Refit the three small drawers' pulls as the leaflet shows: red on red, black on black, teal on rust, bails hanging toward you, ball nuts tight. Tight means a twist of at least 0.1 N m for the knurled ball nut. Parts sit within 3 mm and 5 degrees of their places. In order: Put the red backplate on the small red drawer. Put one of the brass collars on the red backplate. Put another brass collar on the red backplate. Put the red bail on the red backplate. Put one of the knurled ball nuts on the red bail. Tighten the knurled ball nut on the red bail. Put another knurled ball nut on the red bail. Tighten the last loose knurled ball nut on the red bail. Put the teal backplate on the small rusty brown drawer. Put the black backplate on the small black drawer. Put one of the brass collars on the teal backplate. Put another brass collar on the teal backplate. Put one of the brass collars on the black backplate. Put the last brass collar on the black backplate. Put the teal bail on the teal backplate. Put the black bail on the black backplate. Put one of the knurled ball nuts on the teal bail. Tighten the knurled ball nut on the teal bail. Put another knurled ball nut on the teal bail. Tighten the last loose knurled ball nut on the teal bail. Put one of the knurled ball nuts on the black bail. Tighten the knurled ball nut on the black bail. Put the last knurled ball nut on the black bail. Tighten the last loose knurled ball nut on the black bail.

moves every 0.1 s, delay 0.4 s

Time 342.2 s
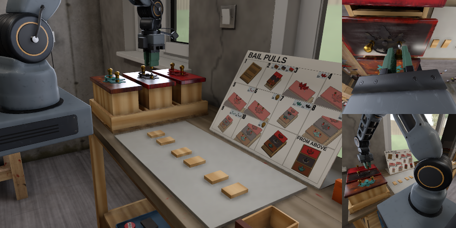C518 R479544527500600500566500424017e434448470

R500503500
R500506499
R500508499
R500507499
R500506499
R500505500500502500500
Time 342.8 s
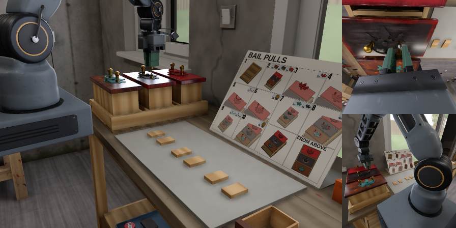C518 R479544527500600500565500424017e434449471

R500505500500512500500
R500505500500524500500
R500503499500540500500
R500502499500553500500
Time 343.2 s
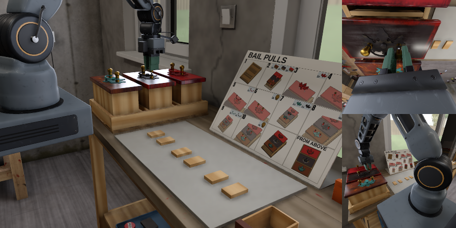C518 R479547526500600500565500424017e435449472

R500502499500560501500
R500502499500560501500
R500502499500561500500
R500502499500561500500
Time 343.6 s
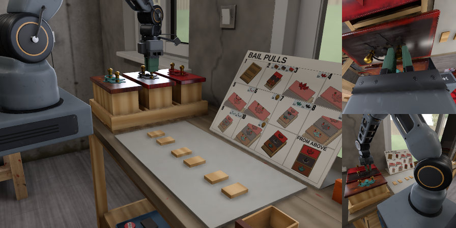C518 R479549527501600500537500407017e436450472

R500502499500561500500
R500502499500562500500
R499502499500561500500
R499502500500561500500
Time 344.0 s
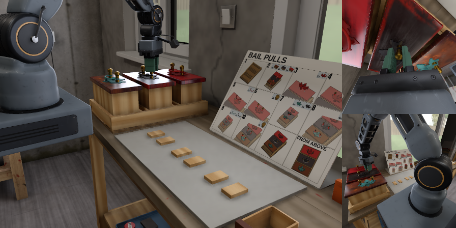C518 R479549526500600500464500407017e436450472

R499502500500561500500
R499502500500561500500
R500502500500560500500
R500502500500561500500
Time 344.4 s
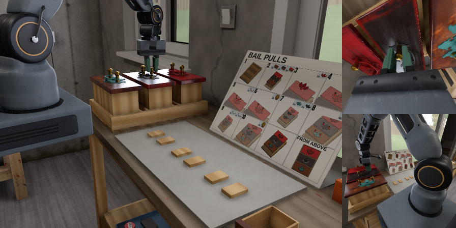C518 R479549526501600500402501479017e436450472

R500502500500561500500
R500502500500561500500
R500502500501561500500
R500502500501562500500
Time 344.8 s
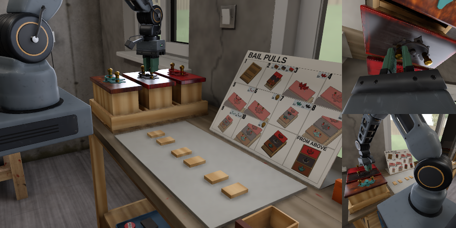C518 R478549526501600500421501562017e435450472

R500502500500561500500
R501503500500561500500
R501503500500561500500
R501503500500561500500
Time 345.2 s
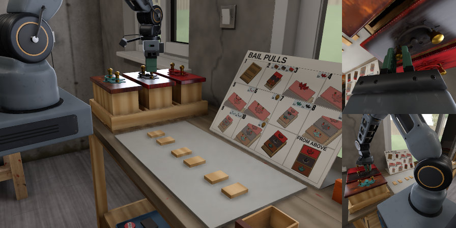C518 R478549526500600500497500600017e435450472

R501503500500560500500
R501503500500561500500
R501501500500562500500
R501499500500558500500
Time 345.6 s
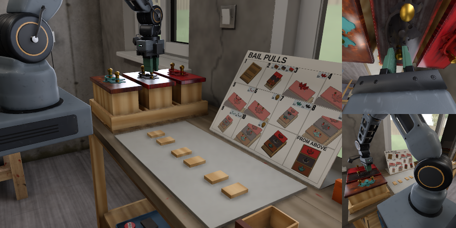C518 R478549527500600500568500574017e436450472

R501498500500537500500
hold
R501498500500502500500
hold
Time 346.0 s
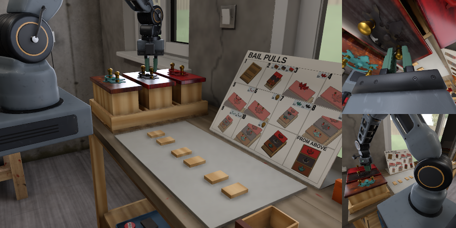C518 R479549527500600500599500485017e436450472

R500498500501500500514
R500499500501500500512
R500500500500496500500
R500500499500477500500
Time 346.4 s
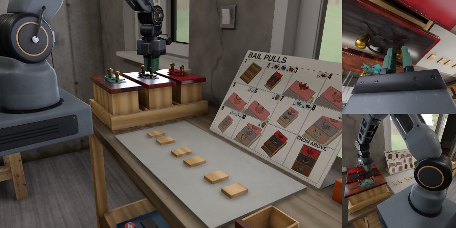C518 R479549527500600499589500454017e436450472

R499501499500455500500
R499501499500444500500
R499500499500442500500
R500500499500441500500
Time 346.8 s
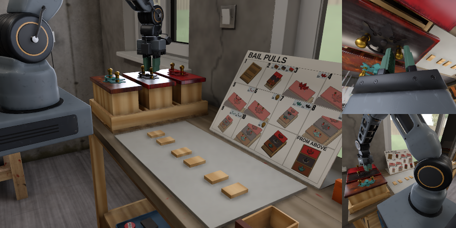C518 R479549527500600500591500458029e436450472

R500500499500441500500
R500500500500442500500
R500500500500442500500
R500500501500441500500
